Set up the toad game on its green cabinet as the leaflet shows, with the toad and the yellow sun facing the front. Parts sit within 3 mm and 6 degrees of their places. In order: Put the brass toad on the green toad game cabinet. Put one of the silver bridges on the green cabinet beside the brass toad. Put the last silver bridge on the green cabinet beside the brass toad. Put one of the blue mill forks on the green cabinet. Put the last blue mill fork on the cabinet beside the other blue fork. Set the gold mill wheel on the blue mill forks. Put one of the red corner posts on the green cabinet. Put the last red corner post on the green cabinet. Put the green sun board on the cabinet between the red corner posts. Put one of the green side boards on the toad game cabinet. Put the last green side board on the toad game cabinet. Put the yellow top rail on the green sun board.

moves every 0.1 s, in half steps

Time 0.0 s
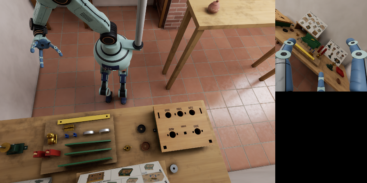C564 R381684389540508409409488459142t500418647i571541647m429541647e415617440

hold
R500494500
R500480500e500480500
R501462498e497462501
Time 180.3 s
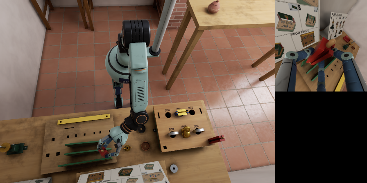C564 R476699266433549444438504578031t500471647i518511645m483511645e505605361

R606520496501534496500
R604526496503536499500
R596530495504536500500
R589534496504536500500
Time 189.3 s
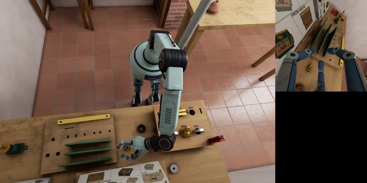C564 R496710268421560488484499599040t500472647i524514646m476514646e544628349

R394530480499500497500
R398532477499500497500
R402536472499500497500
R404542467499500497500
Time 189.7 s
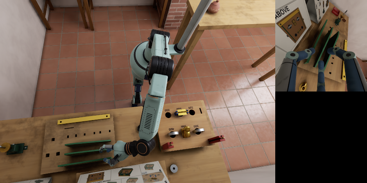C564 R471718262423562489485499599040t500472647i524514646m476514646e533638344

R411548465499498497500
R426550471
R440546478498498499500
R454536485
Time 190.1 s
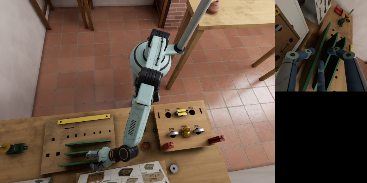C564 R454728256424564489485499599040t500472647i524514646m476514646e523655340

R469526493
R486514497
R496504499
hold
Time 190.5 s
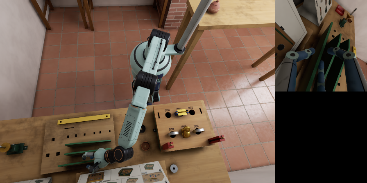C564 R450732255424564488484500599040t500472647i524514646m476514646e521660340

hold
R494508500t500512500i490494500m509495500
R485516499
R484518498t500512500i490494500m510494500
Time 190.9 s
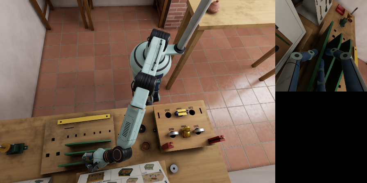C564 R448734254424564488484500599022t500482647i517510647m482510646e520662339

R484512496i491495500m510494500
Rt500505500i496498500m504498500
Rt500502500i496497500m504498500
Rt500505498i495497497m505497497
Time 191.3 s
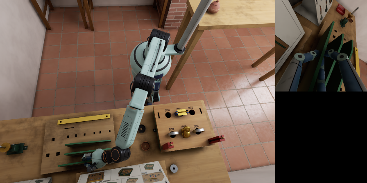C564 R447735254424564488484500599012t500486647i512508647m488508647e519665339

R500500500t500513493i485490490m515491490
Rt500520488i478486483m522486483
Rt500521487i481486484m519486485
Rt500522487i483486486m516486487
Ri484486487
Ri484485487m515485488
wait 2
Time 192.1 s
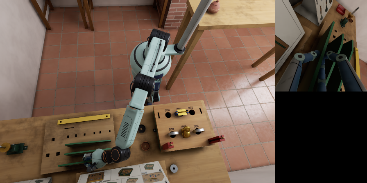C564 R447735254424564488484500599003t500488646i506506644m494506643e519665339

R500484500
R500468500i485484487m514484487
R504456500
R513450500502502501500
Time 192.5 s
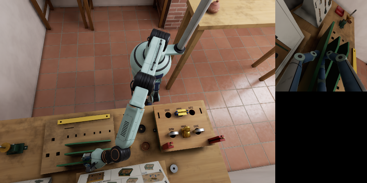C564 R447730254424564488484500599003t500487646i505506644m494505644e519661340

R540442502
R567444503t500522486i486484487m513484488
R588444505499502502500
R593452507i487484488
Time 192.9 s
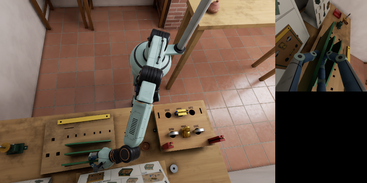C564 R459718255423563489485500599003t500487646i505505644m494505644e526649341

R598454506500502500500
R598456506
R598456506499502497500t500523486i488483488m512484489
R596458505
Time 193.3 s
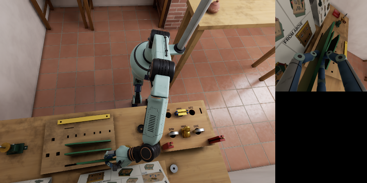C564 R480708257423563489486501599003t500487646i506505644m494505644e537638344

R600458507498500499500
R598462506498500499500i489483489m511484490
R599460504498500499500
R599460504498500499500
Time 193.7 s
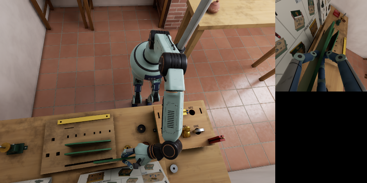C564 R502699258424563487485503599003t500487646i506505644m494505644e548631347

R599464504498500499500
R599464504t500524485i489483489m510483490
R599466504498498499500
R600468507
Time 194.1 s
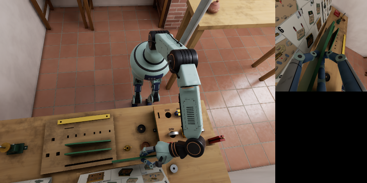C564 R524691259424563485484504599003t500487646i506505644m494505644e558627350

R600470511499498502500i490483490m509483490
R602470512499498502500
R601472514
R603476516500498500500
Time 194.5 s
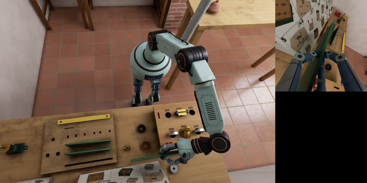C564 R546685262424563484483505598003t500487646i506505644m494505644e568627353

R601478520501496503500t500524484i492483490m508483491
R600480524501494503500
R599482526501494503500
R600484528503494503500
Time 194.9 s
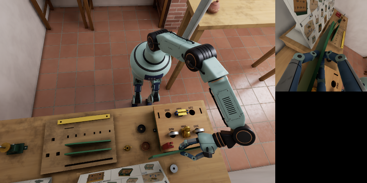C564 R568680267423561481479504598003t500487646i506505644m494504644e578628356

R600488530505492504500
R599492532504490501500
R583502528504492501500
R566512522
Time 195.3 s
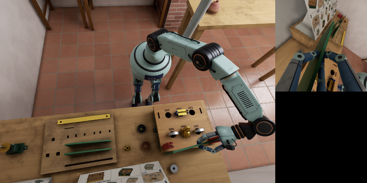C564 R588679274424561478473501596003t500487646i506505644m494504644e588631359

R546522513t500525484i493483491m507483492
R531520507500500500500
R515512506
hold
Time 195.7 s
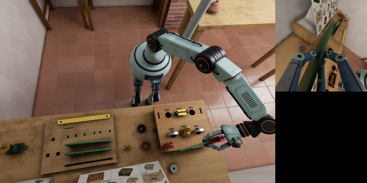C564 R595683276423560478472500596003t500487646i506504644m494504644e592635359

hold
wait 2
R500500500
R502500501
R506500502500498500500t500526483m507483491
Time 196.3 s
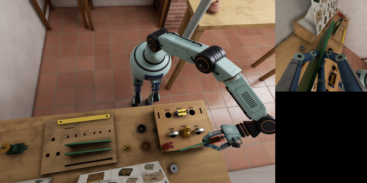C564 R595683276423560478472500596003t500487646i506504644m494504644e592635359

R509500503
R509500503501500498500
R509502503
R510502502
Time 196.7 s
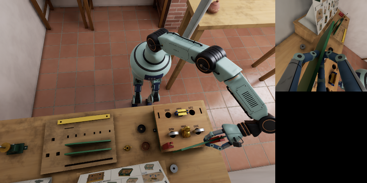C564 R597683277424561478472500596003t500487646i506504644m494504644e593635359

R511500500
R508498496
R506498496
R504500501500502500500
